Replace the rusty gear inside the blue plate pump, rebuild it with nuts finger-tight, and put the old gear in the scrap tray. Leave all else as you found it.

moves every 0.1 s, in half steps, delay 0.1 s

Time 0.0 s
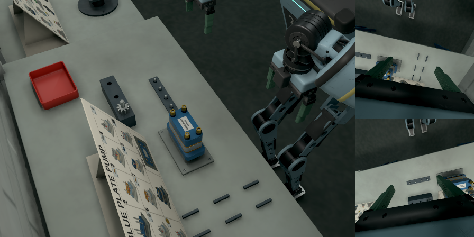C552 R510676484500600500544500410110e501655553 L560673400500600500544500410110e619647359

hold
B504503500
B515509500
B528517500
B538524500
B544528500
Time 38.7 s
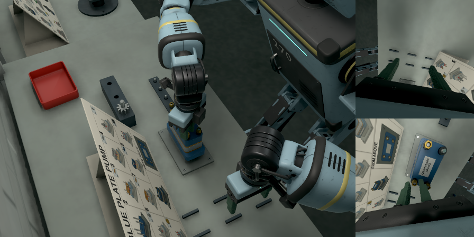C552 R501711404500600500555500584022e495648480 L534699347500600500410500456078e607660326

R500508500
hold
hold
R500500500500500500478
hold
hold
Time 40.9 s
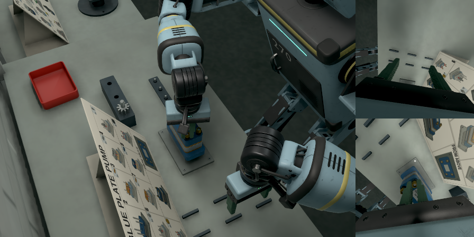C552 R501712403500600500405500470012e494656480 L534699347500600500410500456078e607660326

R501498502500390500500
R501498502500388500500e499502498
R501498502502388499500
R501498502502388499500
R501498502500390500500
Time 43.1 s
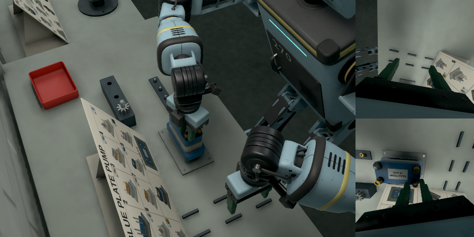C552 R501711403500600500552500415025e493659481 L534699347500600500410500456078e607660326

R500500500500614500500
R500498500500614500500
R502498499500612500500e503488497
R502500499500612500500
R500500500500612500500
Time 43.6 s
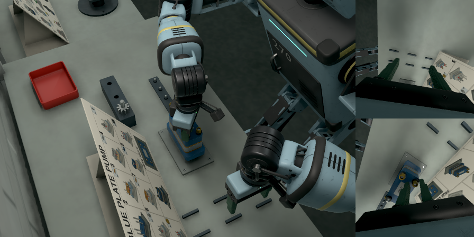C552 R501711403499600500450500414025e494656480 L534698347500600500410500456078e607660326

R498502501499614498500
R498500501500618500500
R500500500500616500500
R502500499500614500500
R500500500500614500500e503482501
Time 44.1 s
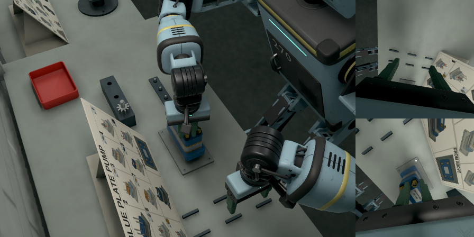C552 R501712404500600500400500504025e494655480 L534699347500600500410500456078e607660326

R500500500500616500500
R500500500500618500500
R500500500500618500500
R500500500501618502500
R500500500500618500500
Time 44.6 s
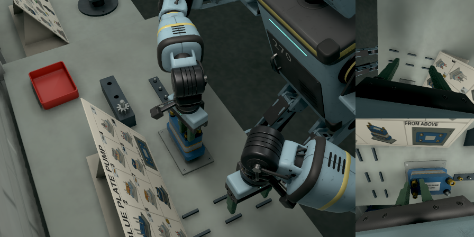C552 R501711404500600500459500591025e494651480 L534699347500600500410500456078e607660326

R500500500500620500500
R500498500500618500500
R500500500500610500500
R502500499500596500500
R502500499500568500475
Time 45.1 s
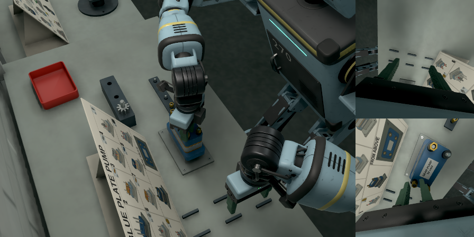C552 R501712404500600500561500579025e495649480 L534699347500600500410500456078e607660326

R500500500500532500500
hold
hold
hold
hold
R501500502502450499500
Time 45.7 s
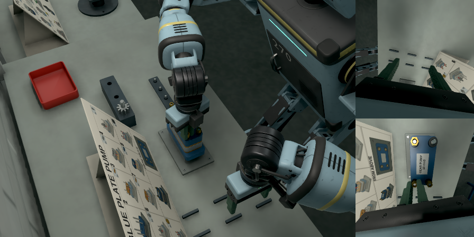C552 R501712403500600500577500564012e495648480 L534699347500600500410500456078e607660326

R501500502502400499500
R501500502500382500500
R499500503500380500500
R499500503500382500500
R500500500500382500500
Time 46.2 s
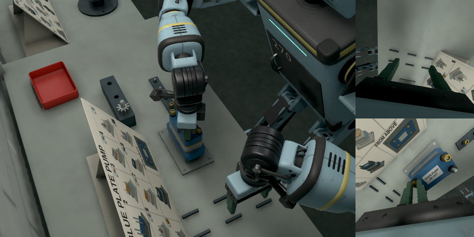C552 R501711404500600500484500599012e494652480 L535699347500600500410500456078e607660326

R500500500500382500500e499506498
R500500500500382500500
R500500500500382500500
R500500500500382500500
R500500500500380500500
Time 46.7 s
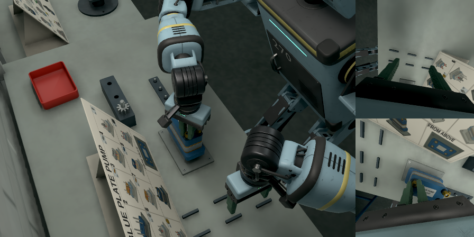C552 R501711404500600500404500528012e494654480 L534699347500600500410500456078e607660326

R500500500500382500500
R500500500500386500500
R500500500500386500500
R500500500500386500500
R500500500500388500500
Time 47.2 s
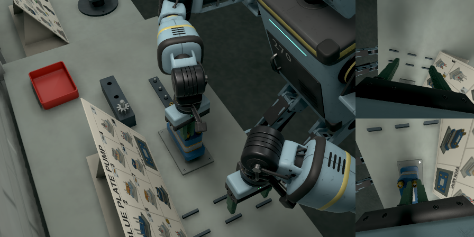C552 R501711403500600500431500428012e494657480 L534699347500600500410500456078e607660326

R500500500500388500500
R501500502500388500500
R500500500500388500500e500498500
R500500500500388500500
R500498500500388500500
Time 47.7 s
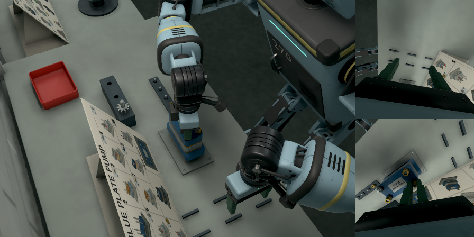C552 R501711403500600499529499404012e493658480 L535699347500600500410500456078e607660326

R501498502500386500500
R501498502500394500500
R501498502501410502500
R501498502501436502515
R501498502500470500513
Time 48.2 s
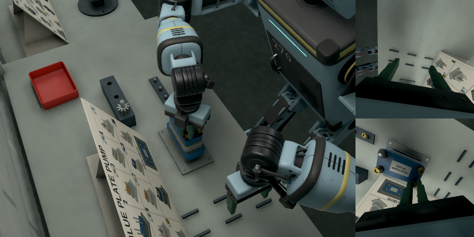C552 R501711403500600499591500458012e493659480 L534699347500600500410500456078e607660326

hold
R500502500
hold
hold
hold
R500500500502548499500
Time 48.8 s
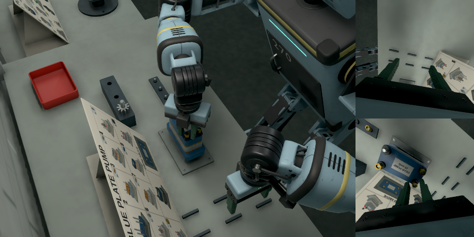C552 R501711403500600499594500465025e493659481 L534699347500600500410500456078e607660326

R500500500502596499500
R500500500500612500500
R500498500500610500500
R498498501500614500500
R500500500500612500500e501488502
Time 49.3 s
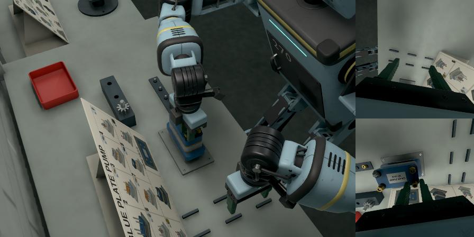C552 R501711403500600500532500405025e493659480 L534699347500600500410500456078e607660326

R500500500500612500500
R500500500500612500500
R500500500500614500500
R500500500500612500500
R500500500500612500500
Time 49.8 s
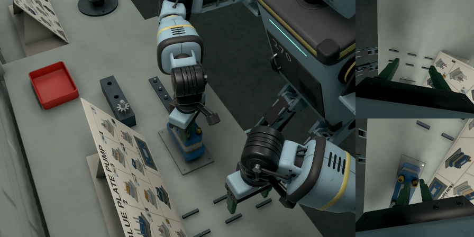C552 R501711403500600500432500426025e494656480 L534699347500600500410500456078e607660326

R500500500500612500500
R500500500500612500500
R500500500500612500500
R500500500500612500500e503486497
R500500500500614500500
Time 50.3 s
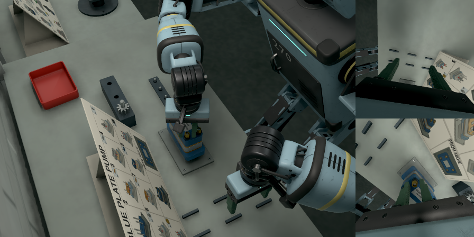C552 R501711404500600500403500524025e494654480 L534699347500600500410500456078e607660326

R500500500500618500500
R500500500500620500500
R500498500500618500500
R500500500500618500500
R500500500500618500500
